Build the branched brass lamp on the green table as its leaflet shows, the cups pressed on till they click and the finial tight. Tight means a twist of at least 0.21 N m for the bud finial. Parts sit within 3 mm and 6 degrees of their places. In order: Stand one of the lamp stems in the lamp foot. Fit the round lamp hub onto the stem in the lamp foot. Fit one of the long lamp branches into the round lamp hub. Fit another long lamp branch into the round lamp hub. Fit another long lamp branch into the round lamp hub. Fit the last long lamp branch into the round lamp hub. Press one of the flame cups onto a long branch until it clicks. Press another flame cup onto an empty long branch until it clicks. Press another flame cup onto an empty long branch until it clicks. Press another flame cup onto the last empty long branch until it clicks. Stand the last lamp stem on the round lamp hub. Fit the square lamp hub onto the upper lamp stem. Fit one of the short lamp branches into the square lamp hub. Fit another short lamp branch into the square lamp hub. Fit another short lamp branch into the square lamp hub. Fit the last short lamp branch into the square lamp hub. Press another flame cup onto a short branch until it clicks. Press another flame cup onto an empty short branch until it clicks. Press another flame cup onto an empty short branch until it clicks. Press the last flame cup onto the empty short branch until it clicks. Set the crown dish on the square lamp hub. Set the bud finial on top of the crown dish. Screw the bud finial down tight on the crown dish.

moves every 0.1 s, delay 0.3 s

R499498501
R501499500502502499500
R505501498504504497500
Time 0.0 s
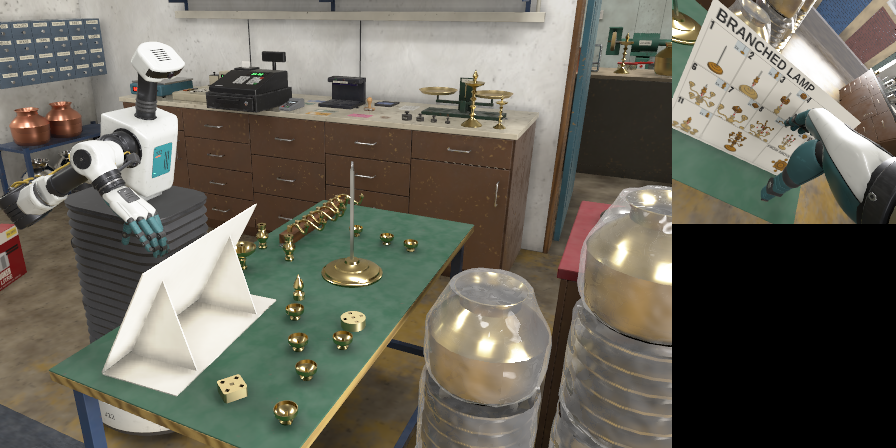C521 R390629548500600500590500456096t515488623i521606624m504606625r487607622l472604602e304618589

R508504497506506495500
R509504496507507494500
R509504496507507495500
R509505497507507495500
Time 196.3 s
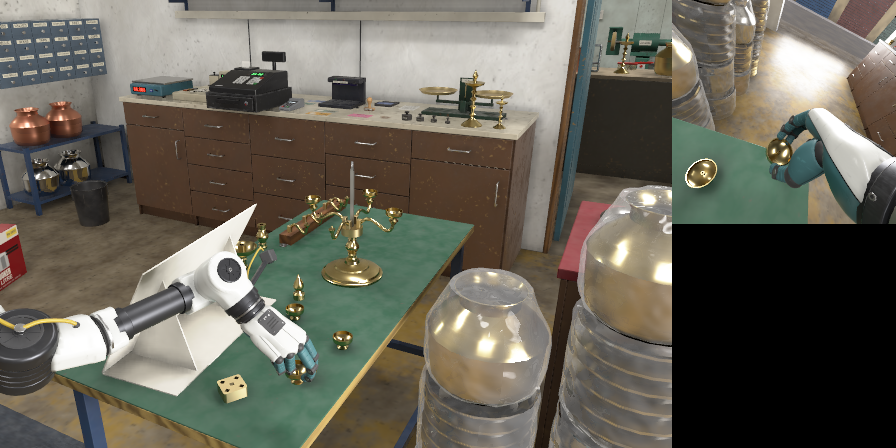C521 R481652468515596522583500444038t515519624i524572625m506572625r491540558l479540552e382615430

R483440509500495499500
R478444508500495500500
R477449508501496500500
R479458508501496500500
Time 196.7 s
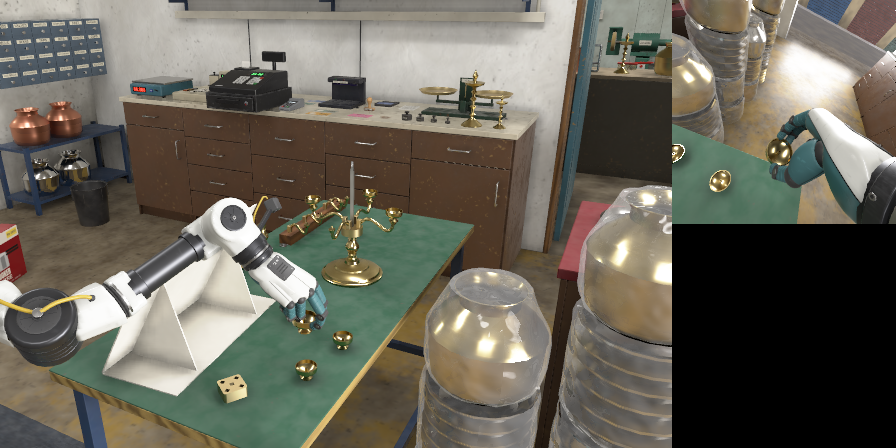C521 R482625474513596524587500451038t515519624i524572625m506572625r490542556l478542551e387608437

R484470508500496500500
R491482507
R497493506500499501500
R501499505
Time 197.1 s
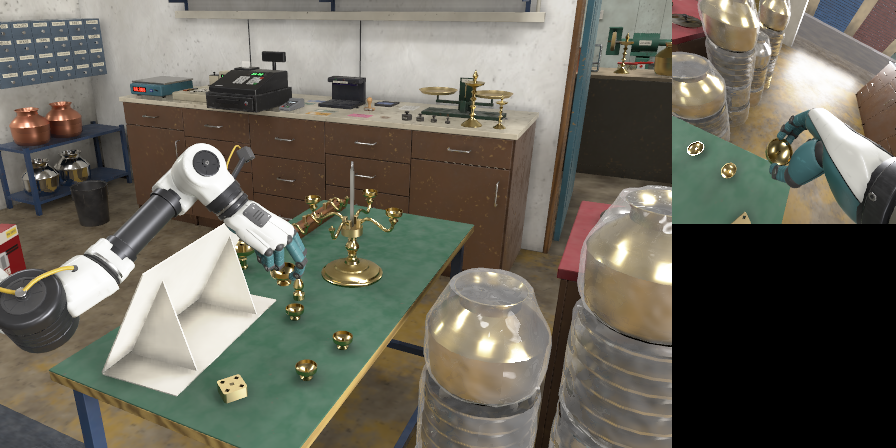C521 R474607475513596525590499456038t515519624i524572625m506572625r490542556l478542551e388599431

hold
hold
hold
hold
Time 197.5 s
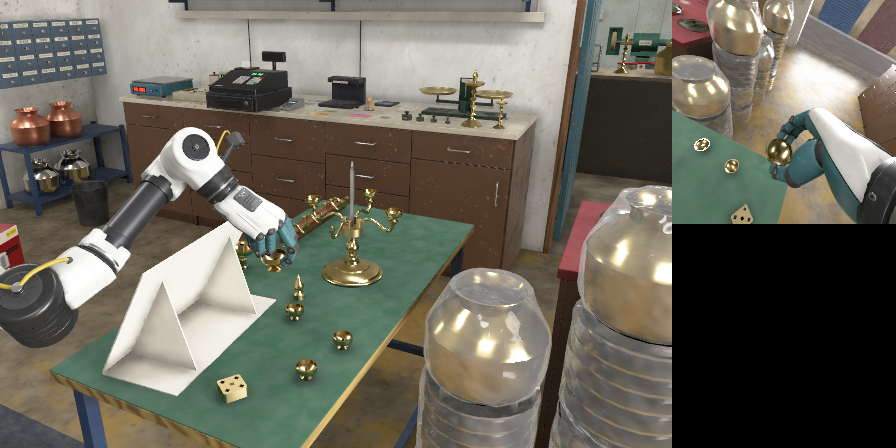C521 R471602476512596526591500458038t515519624i524572625m506572625r490542556l478542551e388599432

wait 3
B502501500
B507504498
B515509496
B524514494
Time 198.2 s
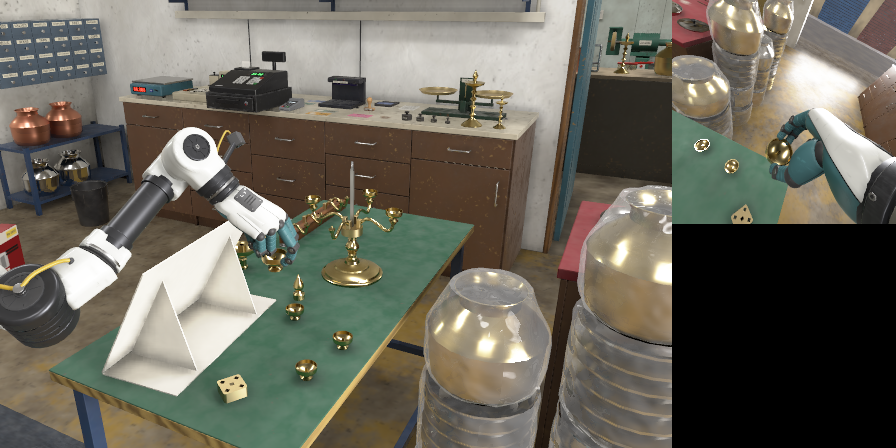C521 R471602476512596525591500458038t515519624i524572625m506572625r490542556l478542551e388599432

R502499509 B532518492
B538522490
B543525489
B547528486
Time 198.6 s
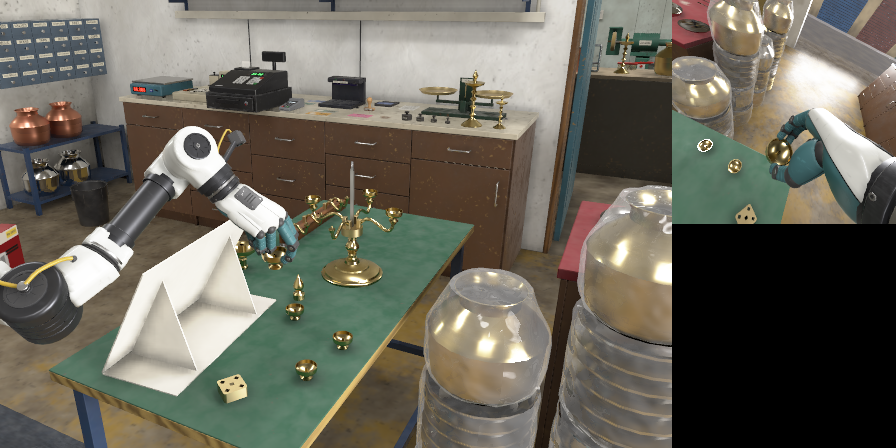C521 R471602482513596525590500456038t515519624i524572625m506572625r490542556l478542551e388600443

B549530485
R488495489 B549530487
B549529489
R492501491500501500500 B547526489
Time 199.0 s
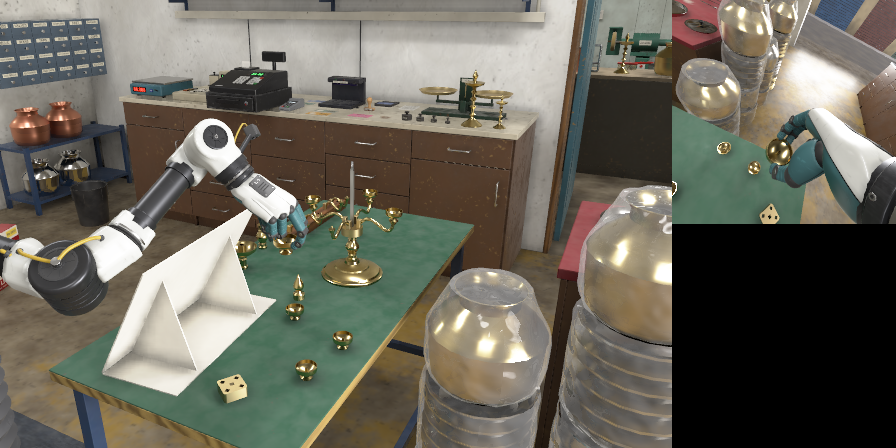C521 R475604501512596524588500453038t515519624i524572625m506572625r490542556l478542551e386598459

R493506494 B544524490
R493505496500500501500 B538521491
R491500490 B533518492
B526514494
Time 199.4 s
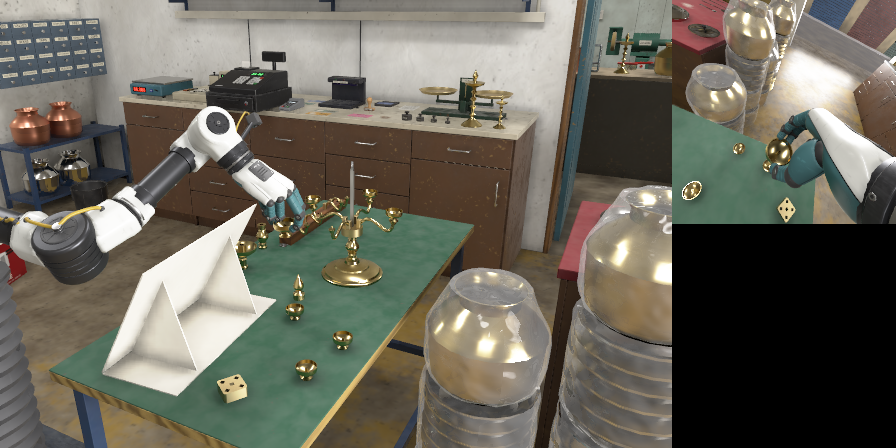C521 R473602516514596523586500450038t515519624i524572625m506572625r490542556l478542551e385594474

R489502491500501500500 B518510496
B509505497
B504502499
R490503492500500500500 B506502499
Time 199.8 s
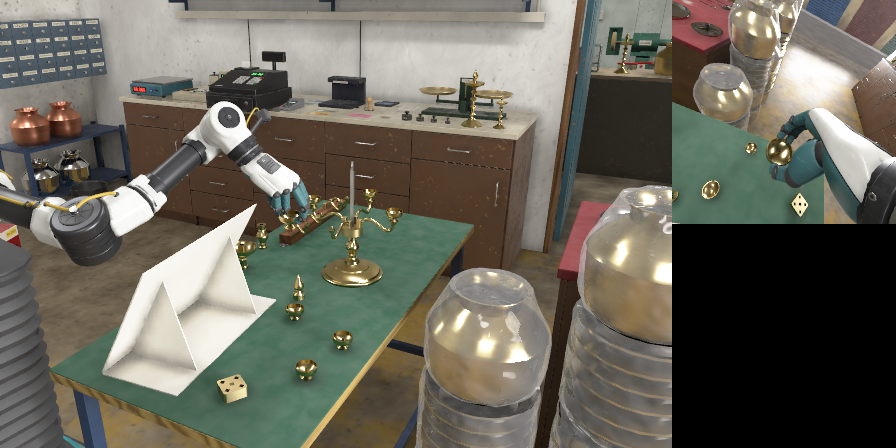C521 R475602525513597522585500448038t515519624i524572625m506572625r490542556l478542551e384591483

R490503494 B512504497
B519506495
B526508494
R494501499 B532510494
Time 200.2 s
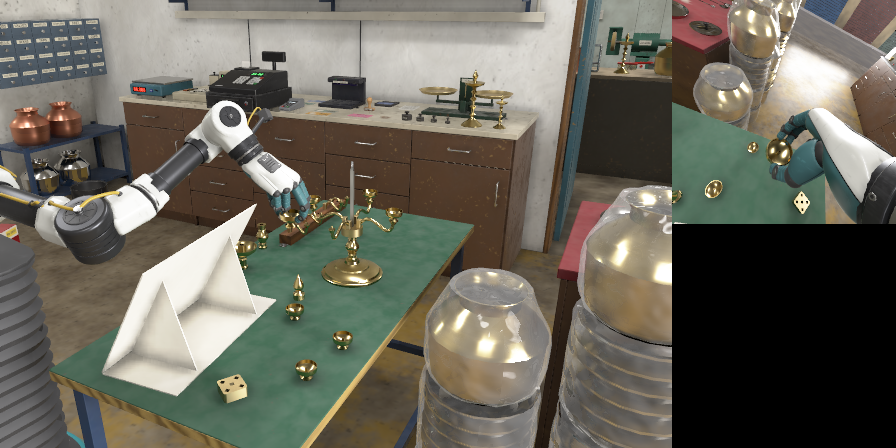C521 R475602526513597522584501446038t515519624i524572625m506572625r490542556l478542551e385593487

B537511493
R494501497 B541512491
B544513490
B546514490
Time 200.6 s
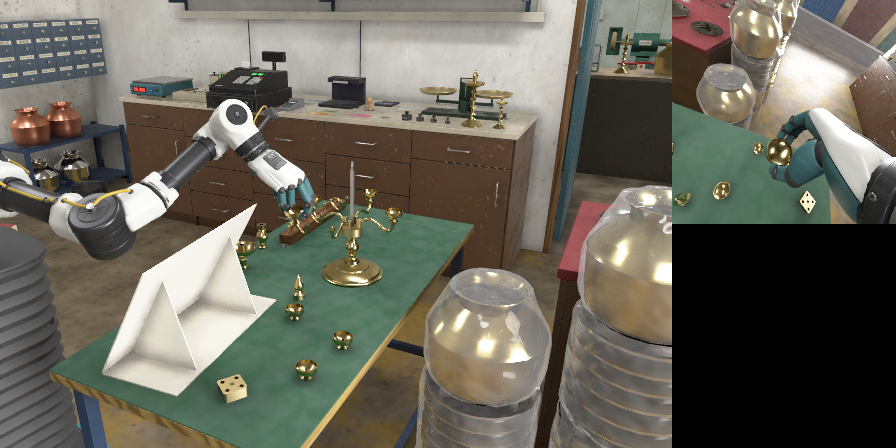C521 R478602536513597522584501445038t515519624i524572625m506572625r490542556l478542551e389595500

B548515489
B549515489
B548515490
B547514490
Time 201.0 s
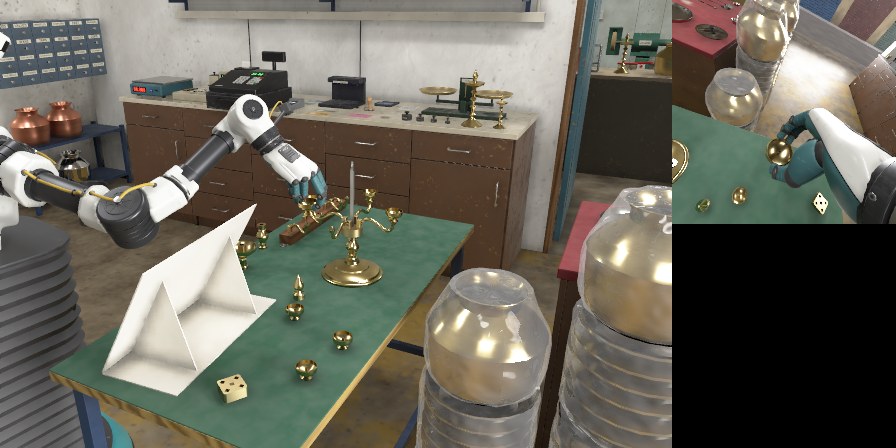C521 R484602547514597521582501443038t515519624i524572625m506572625r490542556l478542551e394596513

B544513490
R492502494 B542512491
B537511492
B531510493
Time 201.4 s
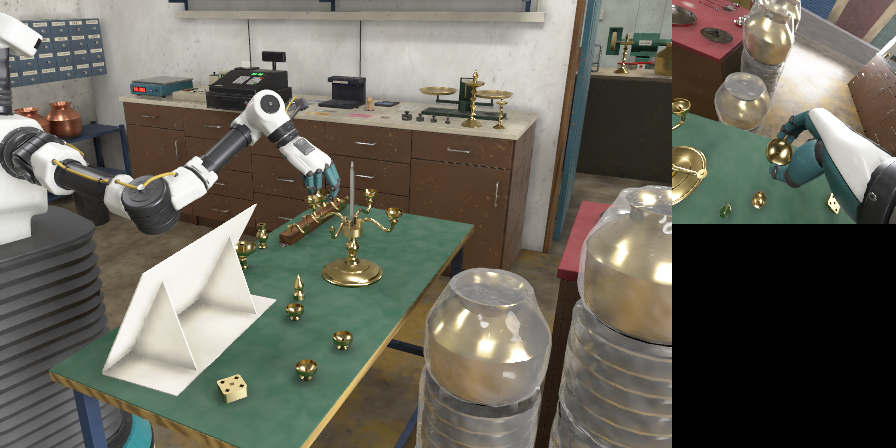C521 R492602562514597521580501440038t515519624i524572625m506572625r490542556l478542551e401595533

R491501492i498490498m500490496r500501500 B525509495
B520507496
R491506480 B513504497
R488508486501500501500 B506501498
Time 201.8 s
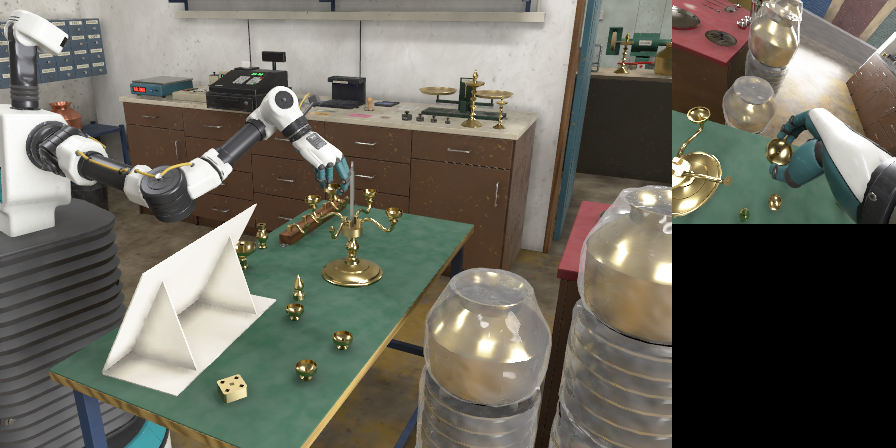C521 R497602574515597520579501438038t515519624i524572625m506572625r490542556l478542551e405595541

R482506495e499498496
R480504499501499500500e496493495
R481503498e498497498
hold
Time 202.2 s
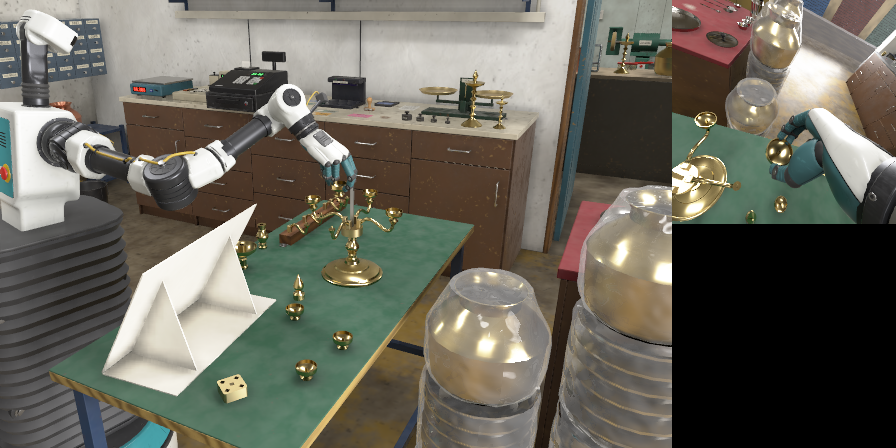C521 R500602575514597521578502437038t515519624i523572625m506571625r490543556l478542551e405589542

hold
hold
R487504491
hold
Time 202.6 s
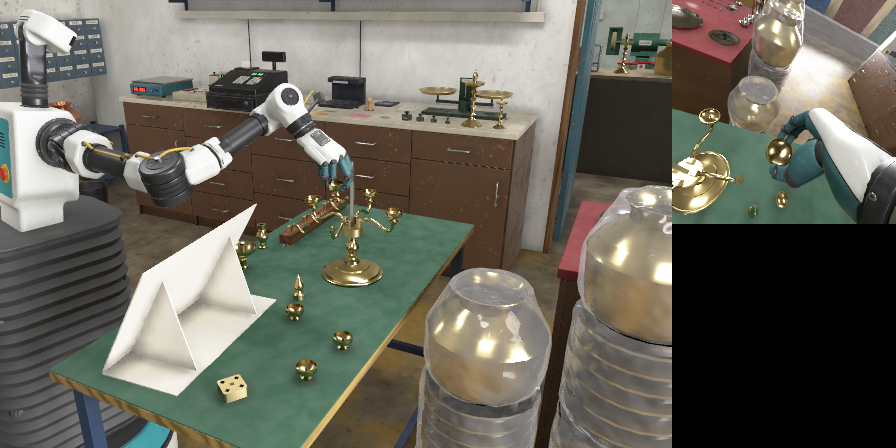C521 R499602577513597521578503438038t515519624i523572625m506571625r490543556l478542551e404588542

R487503492
hold
R490502494
R490498496500501499500e517551546
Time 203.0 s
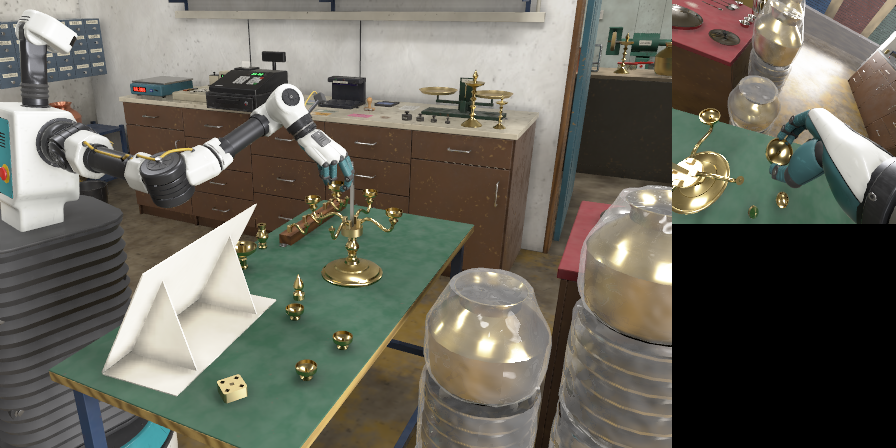C521 R499602577513597521578503438038t515519624i523572625m506571625r490543556l478542551e404588542

R488499499499502499500e520558552
R485516510499504500500e516555546
R487524512499506498500
R489544506499507499500
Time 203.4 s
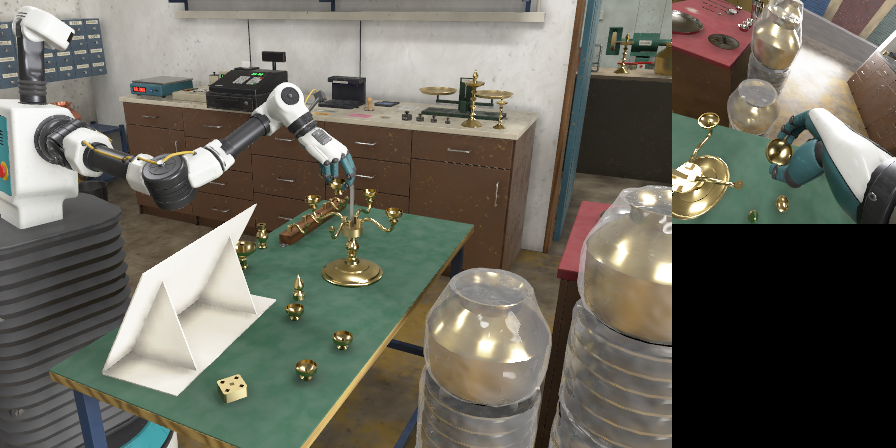C521 R499603577514597521578502437038t515519624i523572625m506571625r490543556l478542551e407597548

R491548499500507498500
R492540496500505498500
R492526493500503499500
R492512493
